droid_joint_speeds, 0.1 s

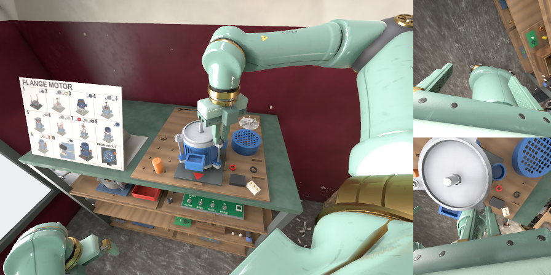R joints 135 59 -114 126 -104 104 -142, 392 -251 1039, 0 0 -100, -13 -99 0, 15. L joints 14 -2 -8 112 69 -159 78, 402 191 749, 0 0 -100, 0 -100 0, 110. Torso joints 283. Base. Head -34 43. Camera 157 -47 1324, 61 -41 -68, -56 -83 0

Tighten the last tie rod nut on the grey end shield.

[0.00, 0.00, 0.00, 0.00, 0.00, 0.00, 0.00, 1.00, 0.00, 0.00, 0.00, 0.00, 0.00, 0.00, 0.00, 0.00, 0.000, 0.000, 0.000, 0.00, 0.00, 0.00]
